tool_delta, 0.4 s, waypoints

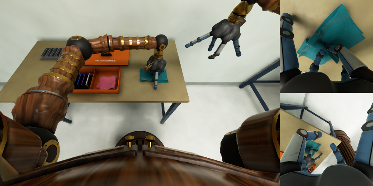R 430 442 524, 0 100 0, -26 0 -97, 48, tips 0 -33 179, 146 0 158, 0 34 179, -146 0 157. L 115 661 531, 0 100 1, -100 0 1, 0, tips 0 7 179, 128 0 171, 0 -13 179, -125 0 174. Base. Head 0 61. Camera 1530, 0 88 48, 100 0 0

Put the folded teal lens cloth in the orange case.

R500500500502500499501t500500500i501500500m500500500r499500500 L500501481500500500500t500465473i492500505m500547460r495500496 B500500500
